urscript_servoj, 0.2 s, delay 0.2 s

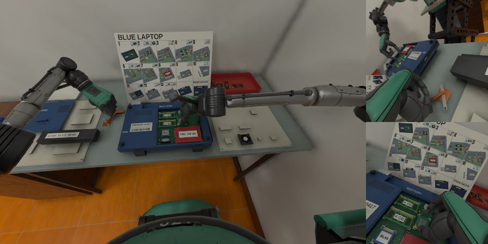R joints 92 48 -103 124 37 -60 102, 465 -42 45, 1 32 -95, 100 -4 0, 15, tips 15 25 125, 15 67 126, 6 43 74, -10 40 66, -21 39 60. L joints 68 31 -44 42 89 -109 -115, 537 276 2, -5 -8 -100, 52 85 -9, 0, tips 17 -39 106, 19 -51 108, 7 -44 68, -10 -41 60, -22 -41 55. Torso joints 235. Base. Head -6 46. Camera 137 -8 453, 59 -7 -80, -10 -100 1
servoj([1.6134, 0.8437, -1.8063, 2.1720, 0.6534, -1.0413, 1.7753]) # right
rq_move(214) # right
set_thumb([0.015, 0.025, 0.125]) # right
set_index([0.015, 0.067, 0.126]) # right
set_middle([0.006, 0.043, 0.074]) # right
set_ring([-0.010, 0.040, 0.066]) # right
set_little([-0.021, 0.039, 0.060]) # right
servoj([1.1789, 0.5386, -0.7689, 0.7256, 1.5621, -1.8996, -2.0095]) # left
rq_move(255) # left
set_thumb([0.017, -0.039, 0.106]) # left
set_index([0.019, -0.051, 0.108]) # left
set_middle([0.007, -0.044, 0.068]) # left
set_ring([-0.010, -0.041, 0.060]) # left
set_little([-0.022, -0.041, 0.055]) # left
set_torso([0.235])
set_base([0.000, 0.000, 0.0000])
set_head([-0.0999, 0.7982])

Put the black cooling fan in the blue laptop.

servoj([1.6865, 1.0900, -1.8211, 2.3228, 0.7287, -0.9972, 1.6474]) # right
rq_move(198) # right
set_thumb([0.015, 0.021, 0.125]) # right
set_index([0.015, 0.072, 0.125]) # right
set_middle([0.006, 0.044, 0.074]) # right
servoj([1.1783, 0.5400, -0.7682, 0.7293, 1.5627, -1.9000, -2.0074]) # left
set_thumb([0.018, -0.041, 0.105]) # left
set_index([0.019, -0.049, 0.106]) # left
set_ring([-0.010, -0.042, 0.060]) # left
set_little([-0.021, -0.041, 0.054]) # left
set_base([0.000, 0.000, -0.0001])
